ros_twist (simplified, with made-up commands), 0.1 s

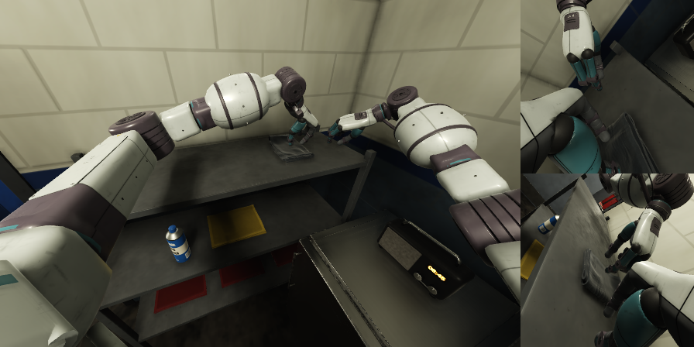R 908 41 1268, 38 37 -84, -40 89 21, 13, tips 22 34 153, 23 81 155, 9 55 93. L 810 188 1276, 17 31 -94, -75 66 8, 20, tips 22 -30 153, 23 -86 155, 9 -54 92. Head 25 33. Camera 117 39 1563, 76 35 -54, 42 -91 0

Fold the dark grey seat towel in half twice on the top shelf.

right_twist: {linear: {x: -0.001, y: 0.006, z: 0.000}, angular: {x: 0.00, y: 0.00, z: 0.01}}
right_gripper: {position: 0.013}
right_thumb: {thumb_x: 0.000, thumb_y: 0.000, thumb_z: 0.000}
right_index: {index_x: 0.000, index_y: 0.000, index_z: 0.000}
right_middle: {middle_x: 0.000, middle_y: 0.000, middle_z: 0.000}
left_twist: {linear: {x: -0.027, y: 0.019, z: -0.046}, angular: {x: -0.20, y: -0.22, z: -0.09}}
left_gripper: {position: 0.020}
left_thumb: {thumb_x: 0.000, thumb_y: 0.000, thumb_z: 0.000}
left_index: {index_x: 0.000, index_y: 0.000, index_z: 0.000}
left_middle: {middle_x: 0.000, middle_y: 0.000, middle_z: 0.000}
head: {pan: 0.00, tilt: 0.00}
